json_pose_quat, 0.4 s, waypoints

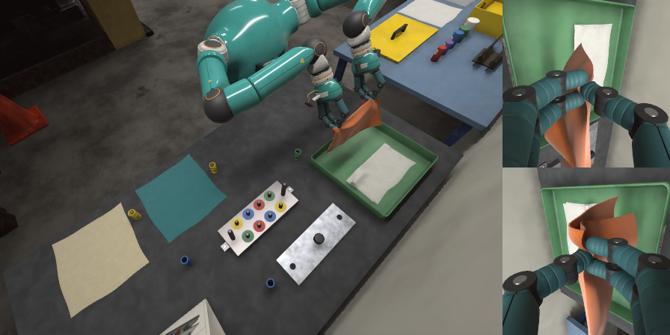R 584 -107 207, 62 1 -79, -79 -1 -62, 0, tips 0 -3 141, 12 8 145, -12 7 145. L 581 84 205, 61 2 -79, 79 1 61, 0, tips 0 3 142, 12 -7 144, -12 -8 145. Base. Camera 802 -612 777, -42 30 -86, 64 76 -5
{"right": {"position": [0.584, -0.107, 0.207], "rotation": [0.231, -0.674, 0.663, -0.229], "gripper": 0.000, "thumb": [0.000, -0.003, 0.141], "index": [0.012, 0.008, 0.145], "middle": [-0.012, 0.007, 0.145]}, "left": {"position": [0.581, 0.084, 0.205], "rotation": [0.224, 0.663, 0.675, 0.233], "gripper": 0.000, "thumb": [0.000, 0.003, 0.142], "index": [0.012, -0.007, 0.144], "middle": [-0.012, -0.008, 0.145]}, "base": [0.000, 0.000, 0.000]}

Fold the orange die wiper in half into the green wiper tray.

{"right": {"position": [0.619, -0.102, 0.206], "rotation": [0.247, -0.669, 0.658, -0.242], "thumb": [0.000, 0.015, 0.130], "index": [0.012, -0.010, 0.135], "middle": [-0.012, -0.010, 0.136]}, "left": {"position": [0.615, 0.090, 0.203], "rotation": [0.241, 0.657, 0.670, 0.248], "gripper": 0.001, "thumb": [0.000, -0.017, 0.129], "index": [0.012, 0.010, 0.136], "middle": [-0.012, 0.011, 0.136]}}
